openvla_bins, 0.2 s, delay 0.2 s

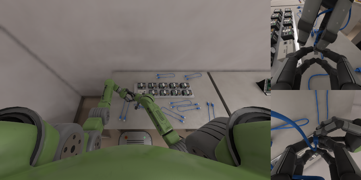R 13 69 818, -26 0 97, -84 -49 -23, 6, tips 18 -11 145, 18 11 145, -18 5 147, -18 -4 147. L -16 87 838, 77 53 36, -34 81 -47, 12, tips 18 14 147, 18 -13 146, -18 -6 146, -18 6 146. Base. Head 0 60. Camera 851, 0 -49 -87

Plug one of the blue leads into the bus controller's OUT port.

128 128 128 128 128 128 0 128 128 128 128 128 128 128 128 128 128 128 128 128 128 128 128 128 128 43 128 131 128 128 125 128 128 123 128 128 133 128 128 128 128 128 128
